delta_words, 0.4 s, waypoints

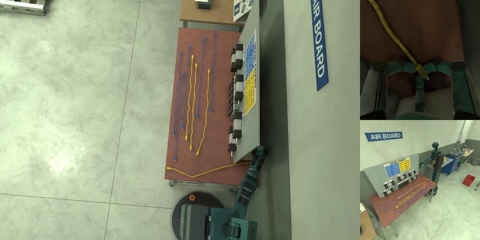R 573 2124 457, -1 100 5, 52 5 -85, 18, tips 0 -18 136, 15 9 136, -14 8 135. Base. Camera 2122, 3 95 30, 100 -3 0

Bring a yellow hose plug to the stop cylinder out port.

R up 5 tipaway 0 close 15t500501499i495497498m503499499 B500500500
